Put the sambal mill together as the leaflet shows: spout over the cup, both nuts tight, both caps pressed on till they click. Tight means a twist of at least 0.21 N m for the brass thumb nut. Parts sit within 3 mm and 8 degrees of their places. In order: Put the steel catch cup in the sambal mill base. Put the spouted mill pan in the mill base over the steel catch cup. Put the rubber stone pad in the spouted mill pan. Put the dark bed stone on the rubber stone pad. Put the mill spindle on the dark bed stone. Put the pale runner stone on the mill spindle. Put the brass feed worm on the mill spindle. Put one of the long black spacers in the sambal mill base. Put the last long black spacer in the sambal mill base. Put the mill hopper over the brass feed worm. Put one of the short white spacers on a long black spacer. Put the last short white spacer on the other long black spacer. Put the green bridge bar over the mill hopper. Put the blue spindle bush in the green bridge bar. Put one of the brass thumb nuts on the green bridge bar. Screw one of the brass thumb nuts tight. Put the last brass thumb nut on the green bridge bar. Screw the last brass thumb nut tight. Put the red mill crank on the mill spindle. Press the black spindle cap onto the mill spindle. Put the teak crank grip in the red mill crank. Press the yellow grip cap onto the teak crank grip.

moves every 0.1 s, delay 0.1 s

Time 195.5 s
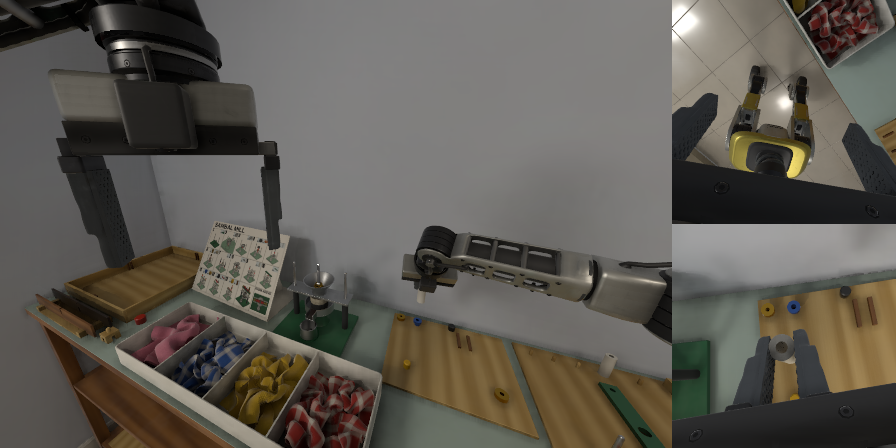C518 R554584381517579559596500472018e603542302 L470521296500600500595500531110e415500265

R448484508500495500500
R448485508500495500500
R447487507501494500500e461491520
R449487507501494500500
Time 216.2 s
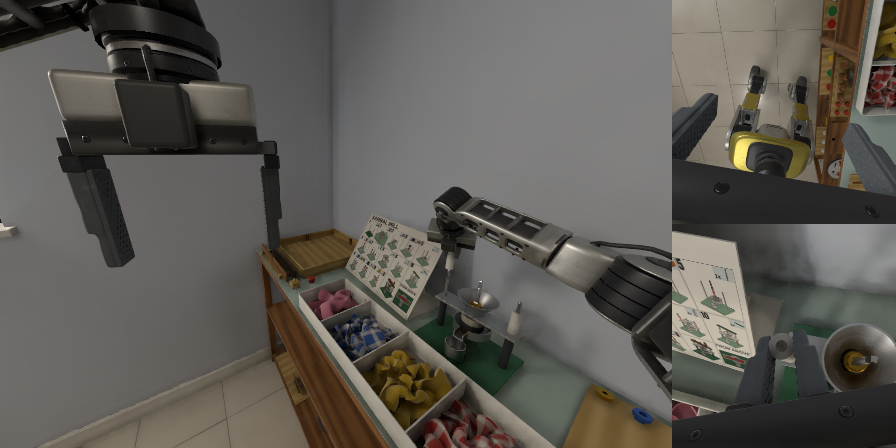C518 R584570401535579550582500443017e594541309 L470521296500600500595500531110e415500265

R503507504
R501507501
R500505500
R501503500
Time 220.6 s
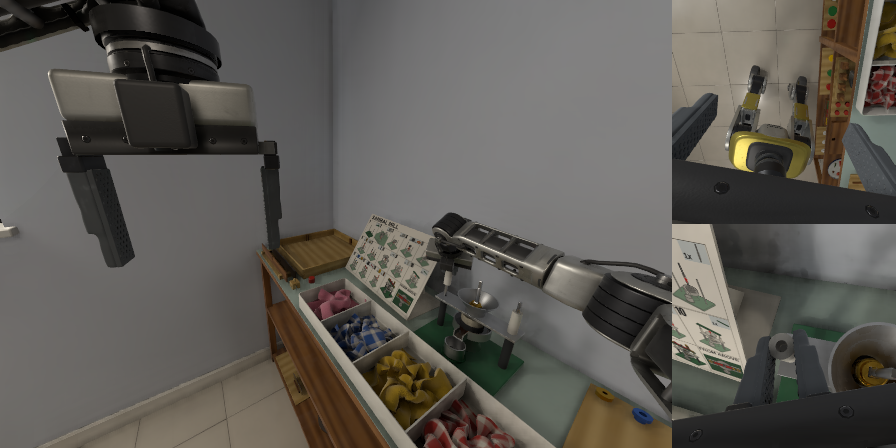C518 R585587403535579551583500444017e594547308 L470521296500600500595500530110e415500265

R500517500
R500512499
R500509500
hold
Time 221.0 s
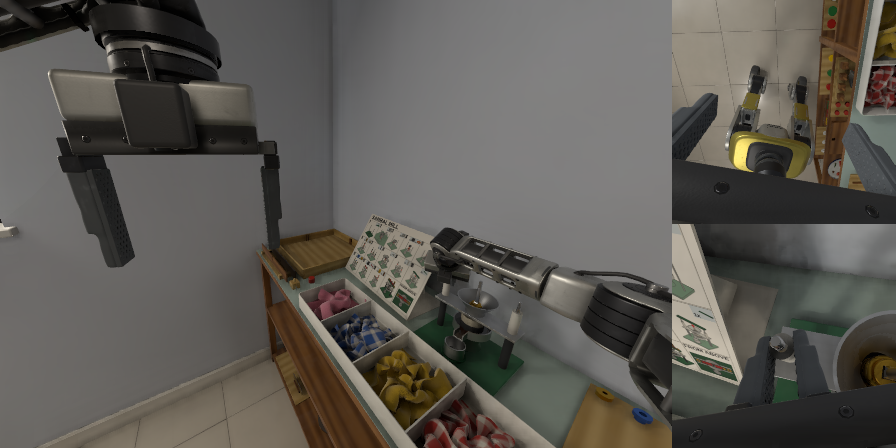C518 R585595403535579551582500443017e594550308 L470521296500600500595500530110e415500265

hold
hold
R500502500499500500517
hold
hold
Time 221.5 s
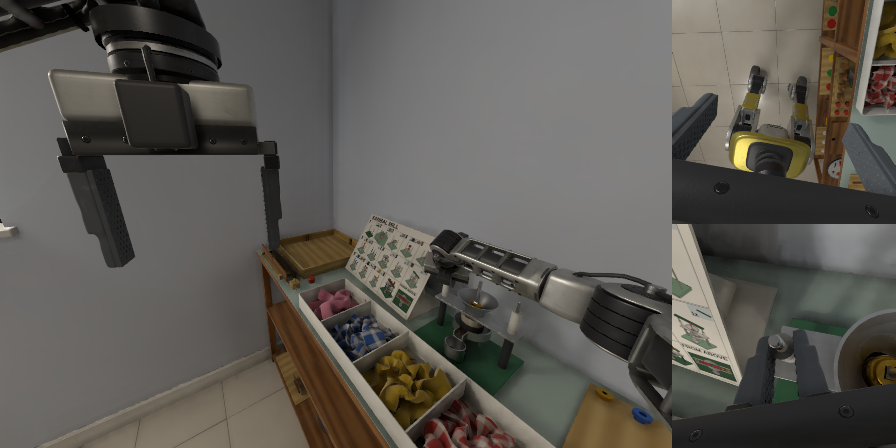C518 R585595403535578551582500443017e594550309 L470521296500600500595500530110e415500266

hold
R500494500
R500483500
R501471498499500501500
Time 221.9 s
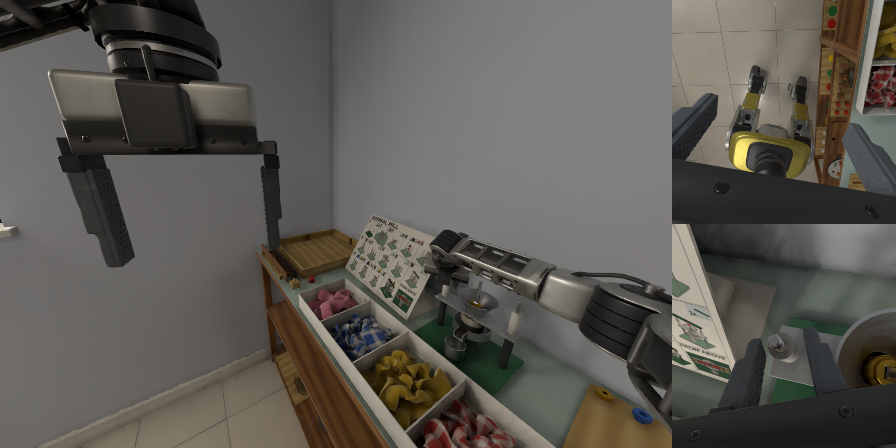C518 R585595403535579551582499443034e593550309 L470521296500600500595500531110e415500265

R503462495498501502500
R508461487496501503500
R515466475493500504500
R521476466492500505522
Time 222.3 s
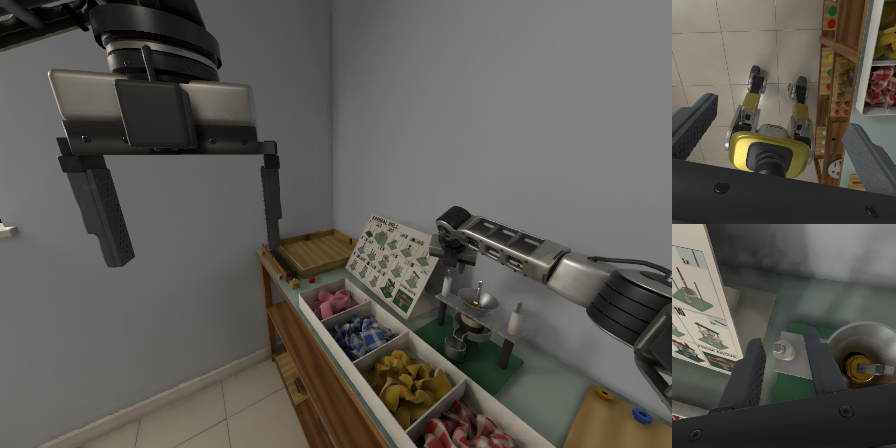C518 R587580400533581548582500443034e596545308 L470521296500600500595500531110e415500265

R526488460493501506500
R527496457493501506500
R527500456492500505500
R527501456492500505500
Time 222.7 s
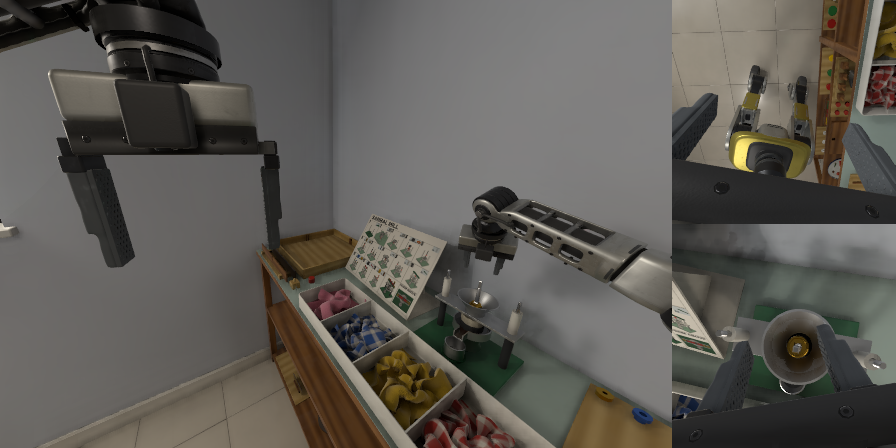C518 R597573383527588538582500442056e608542297 L470521296500600500595500530110e415500265

R527503456492501505500
R526504456492501505500
R526504455492500506500
R525510458493500506500
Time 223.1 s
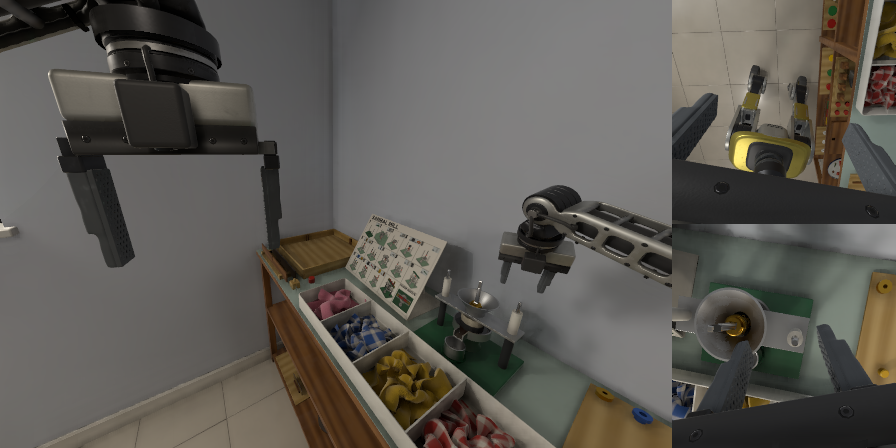C518 R609574364520594528581500442056e618541282 L470521296500600500595500530110e415500265

R522520463493501505500
R518530470492501505500
R515539476492501506500
R514544479493501506500e505500487
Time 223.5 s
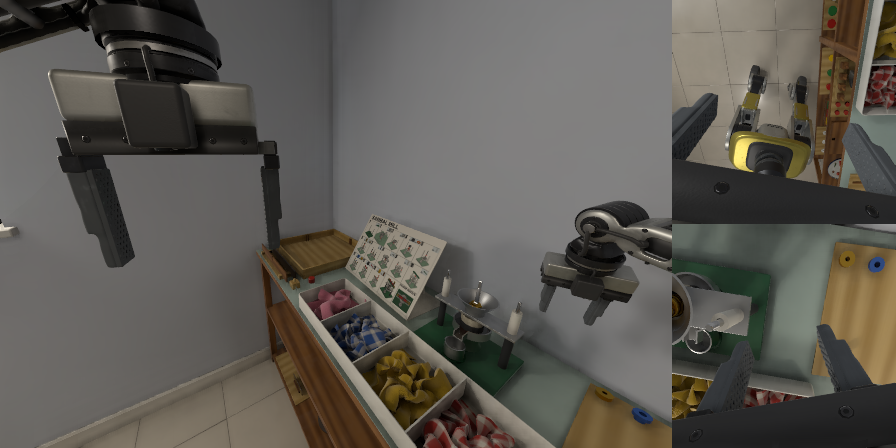C518 R619582348513598517581500442056e624539268 L470521296500600500595500531110e415500266

R513545480493500505500e503502491
R511542481493500505500
R510538482494500504500
R509531486496500503500
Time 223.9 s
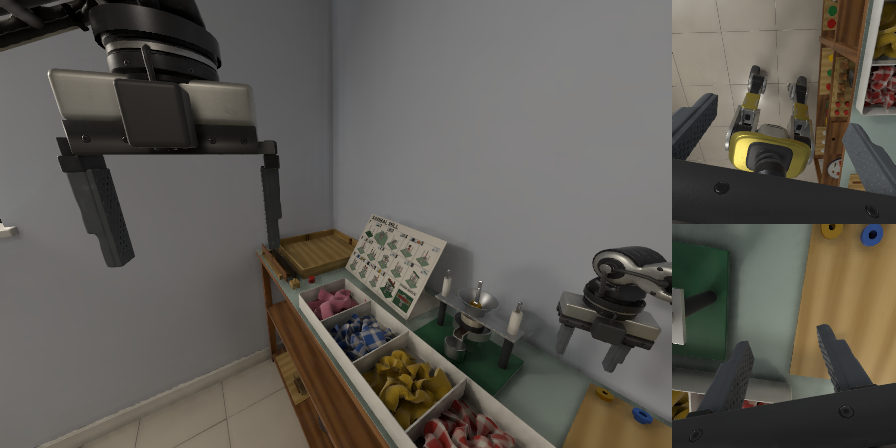C518 R625602339504600506581500441056e625539264 L470521296500600500595500531110e415500265

R506523489497501503500
R504514493497501502500
R501506497
hold
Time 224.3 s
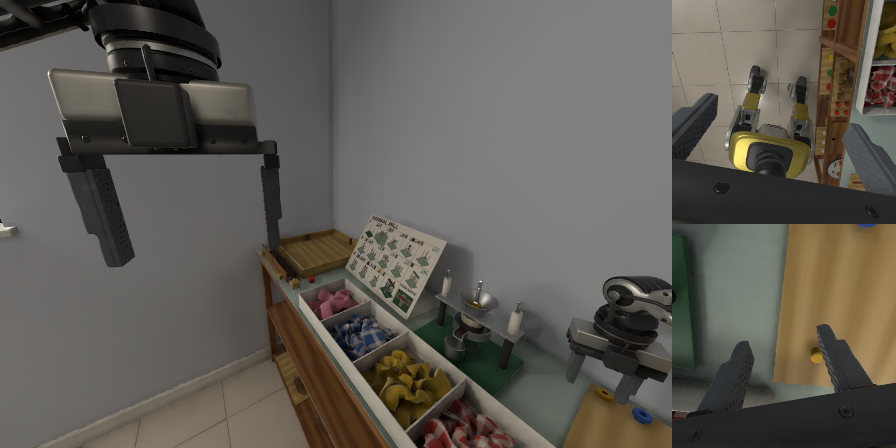C518 R628612334500600500580500440056e626539264 L470521296500600500595500531110e414500265

R500500500
hold
B497500497
B487500487
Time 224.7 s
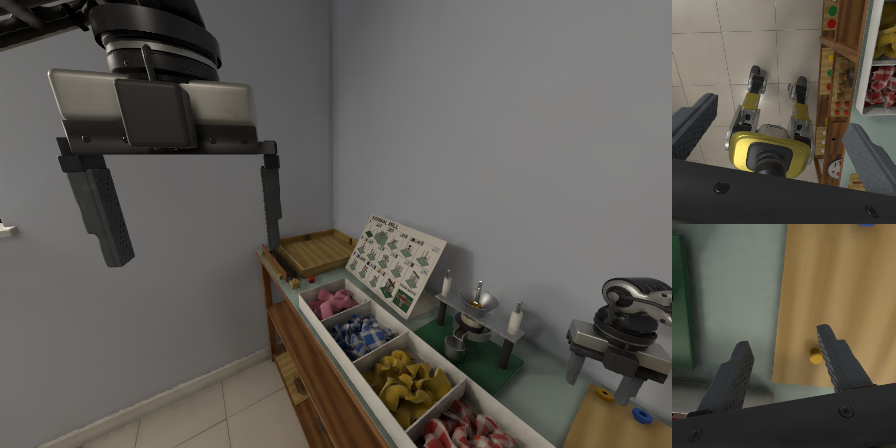C518 R628613333500600500580500440056e625539264 L470521296500600500595500530110e415500265

B473501474
R502499497 B460501462
R502499496 B450502453
L501499499 B443503447
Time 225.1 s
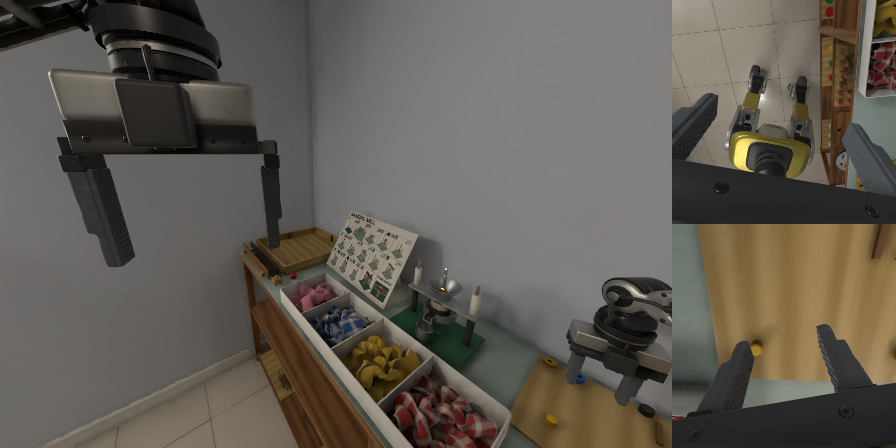C518 R628613333500600500580500440056e624539269 L470521296500600500595500530110e413500266

R500499499 B441503445
R500499499 L500500499 B443503446
B447502450
B455502457
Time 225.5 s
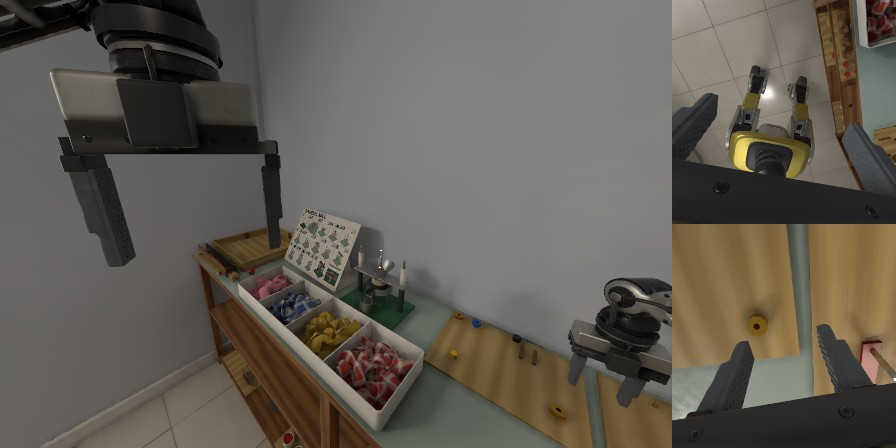C518 R628613333500600500580500440056e623539269 L470521297500600500595500530110e413500267

B466501467
R499500502 B480501479
R498501503 B493500492
R498501504 L498501503
